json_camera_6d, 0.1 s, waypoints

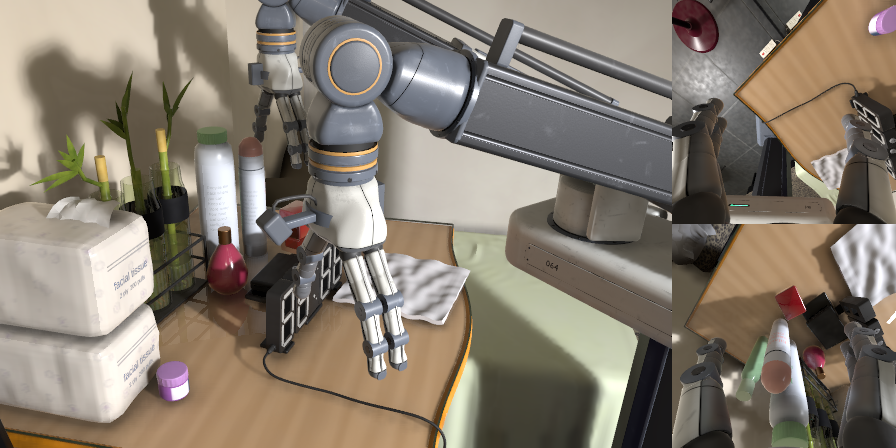R -90 -126 983, -1 91 41, 55 35 -76, 126, tips 0 -75 146, 12 74 147, -12 74 147. L 5 91 592, -1 91 41, -55 -35 76, 126, tips 0 75 145, 12 -74 147, -12 -74 147. Camera 476, 1 -91 -41
{"right": {"position": [-0.090, -0.126, 0.983], "rotation": [0.838, -0.220, 0.500, 0.546, 0.350, -0.761], "gripper": 0.126, "thumb": [0.000, -0.075, 0.146], "index": [0.012, 0.074, 0.147], "middle": [-0.012, 0.074, 0.147]}, "left": {"position": [0.005, 0.091, 0.592], "rotation": [-0.837, 0.220, -0.500, -0.547, -0.349, 0.761], "gripper": 0.126, "thumb": [0.000, 0.075, 0.145], "index": [0.012, -0.074, 0.147], "middle": [-0.012, -0.074, 0.147]}}

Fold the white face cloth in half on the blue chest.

{"right": {"position": [-0.084, -0.128, 0.990], "rotation": [0.837, -0.220, 0.500, 0.547, 0.349, -0.761], "gripper": 0.126, "thumb": [0.000, -0.075, 0.146], "index": [0.012, 0.074, 0.147], "middle": [-0.012, 0.074, 0.147]}, "left": {"position": [0.007, 0.089, 0.596], "rotation": [-0.851, 0.212, -0.480, -0.524, -0.354, 0.774], "gripper": 0.120, "thumb": [0.000, 0.066, 0.145], "index": [0.012, -0.065, 0.147], "middle": [-0.012, -0.065, 0.147]}}
